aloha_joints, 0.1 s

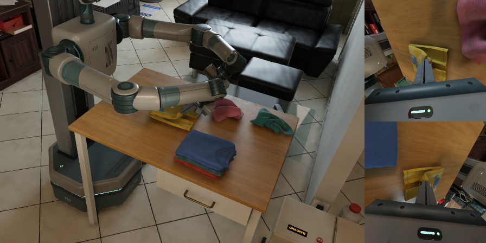R joints 93 17 -90 61 -51 107 -38, 608 -60 858, -59 24 -77, -80 -5 60, 2. L joints 92 20 -88 65 -52 107 -30, 599 78 856, -59 -24 -77, 79 5 -62, 2. Torso joints 505. Base. Camera 1074 -1150 1728, -31 72 -62, 89 45 7
[1.612, 0.346, -1.534, 1.128, -0.902, 1.867, -0.528, 0.02, 1.629, 0.291, -1.566, 1.056, -0.883, 1.866, -0.662, 0.01, 0.505, 0.000, 0.000, 0.000]

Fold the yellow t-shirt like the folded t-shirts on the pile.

[1.576, 0.258, -1.601, 0.901, -0.875, 1.943, -0.651, 0.00, 1.573, 0.197, -1.591, 0.826, -0.886, 1.959, -0.767, 0.00, 0.508, 0.000, 0.000, 0.000]
